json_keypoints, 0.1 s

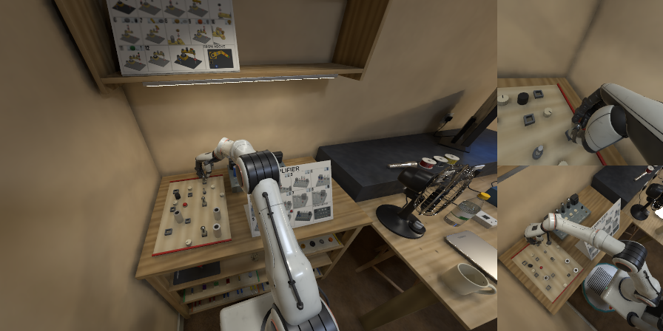R 825 191 888, 1 19 -98, 81 57 12, 12, tips 21 48 177, 34 82 178, 9 82 178, -14 58 87, -30 57 79. Base. Camera 26 134 1545, 76 -21 -61, -27 -96 0
{"arm": {"points": [824.0, 168.5, 1005.5, 812.2, 182.0, 885.8, 838.6, 200.5, 889.7], "thumb": [21.1, 48.2, 176.8], "index": [34.4, 82.2, 178.1], "middle": [8.6, 81.6, 177.9], "ring": [-14.2, 58.4, 87.2], "little": [-30.3, 57.1, 78.9]}, "base": [0.0, 0.0, 0.000]}

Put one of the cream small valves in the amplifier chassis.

{"arm": {"points": [823.7, 168.5, 1008.4, 817.0, 185.5, 889.4, 833.3, 196.9, 891.8], "thumb": [23.6, 69.3, 170.3], "index": [31.8, 70.7, 174.6], "middle": [8.6, 72.1, 173.8], "ring": [-14.2, 59.3, 84.1], "little": [-30.3, 57.5, 76.3]}, "base": [-0.1, 0.1, 0.000]}
